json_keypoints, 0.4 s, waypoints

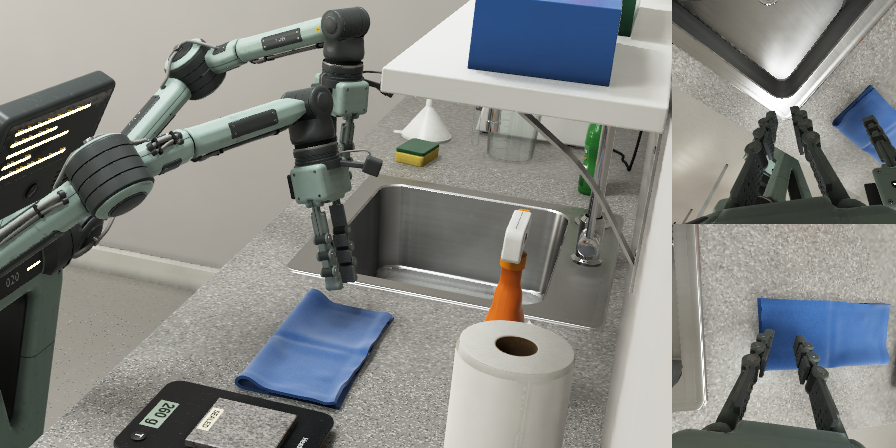R 551 164 987, 32 -15 -94, -20 -98 8, 32. L 477 362 1059, 1 -2 -100, 77 -64 2, 22. Camera 929 -1228 1623, -25 90 -36, 95 30 7
{"right": {"points": [512.9, 181.8, 1098.9, 556.5, 189.5, 984.4, 546.3, 139.1, 988.7]}, "left": {"points": [475.6, 363.8, 1179.0, 493.2, 348.6, 1059.5, 461.1, 375.1, 1058.6]}}

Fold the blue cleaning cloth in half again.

{"right": {"points": [499.6, 209.5, 1096.7, 544.4, 223.4, 982.9, 544.1, 169.2, 989.2]}, "left": {"points": [460.7, 387.9, 1189.3, 475.1, 373.3, 1069.2, 445.5, 402.6, 1069.3]}}
